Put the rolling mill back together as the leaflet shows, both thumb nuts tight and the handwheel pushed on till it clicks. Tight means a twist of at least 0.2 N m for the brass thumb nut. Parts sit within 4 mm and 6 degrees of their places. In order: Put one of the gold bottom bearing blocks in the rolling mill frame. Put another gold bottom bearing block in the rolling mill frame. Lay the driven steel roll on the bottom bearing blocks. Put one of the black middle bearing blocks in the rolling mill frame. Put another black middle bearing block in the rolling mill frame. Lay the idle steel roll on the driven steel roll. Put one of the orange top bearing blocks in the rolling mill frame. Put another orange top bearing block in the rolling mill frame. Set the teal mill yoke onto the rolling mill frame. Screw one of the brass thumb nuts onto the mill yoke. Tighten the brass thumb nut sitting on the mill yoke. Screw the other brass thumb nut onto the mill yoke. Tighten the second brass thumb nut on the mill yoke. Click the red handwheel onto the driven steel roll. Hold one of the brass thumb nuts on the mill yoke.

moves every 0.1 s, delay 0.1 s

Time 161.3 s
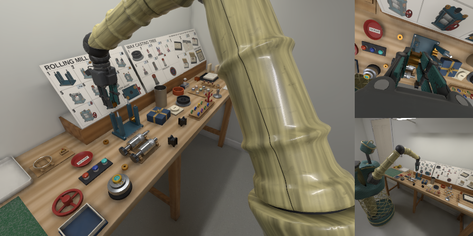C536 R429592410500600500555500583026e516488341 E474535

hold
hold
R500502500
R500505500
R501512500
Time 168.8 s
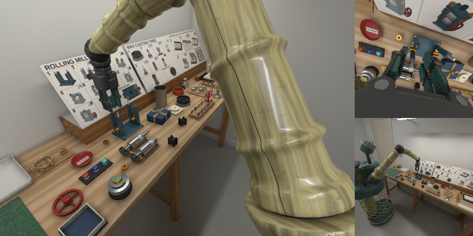C536 R429596410500600500555500583038e513488340 E474535

R503501498500503500500
R507501494500507500500
R511501490500512500500
R513501489501515500500
R514501488500516500500
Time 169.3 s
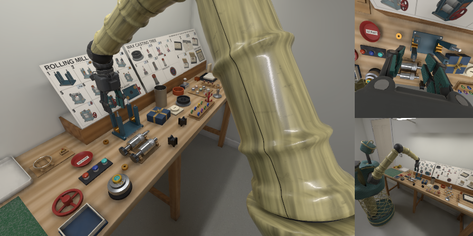C536 R433597407500600500566500575052e513485337 E474535

R514502487500517500500
R514503487500517499500
R515502488500517499500
R515502488499517500500e503490488
R515502488500517500500e504490487
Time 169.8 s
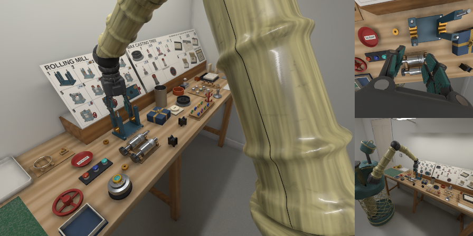C536 R441599400500600500587500549052e513478328 E474535

R515503488500517500500e501490485
R515502487500517500500
R515502487500517500500
R515503488500517500500
R512505489499517500500
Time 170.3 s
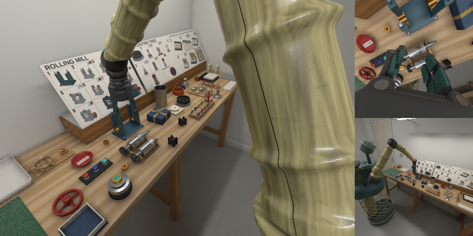C536 R449600393500600501598500518052e514473320 E474535

R508510492499517499500
R505515495500517499500
R503520497500517500500
R501521500500517500500
R499522500500517500500
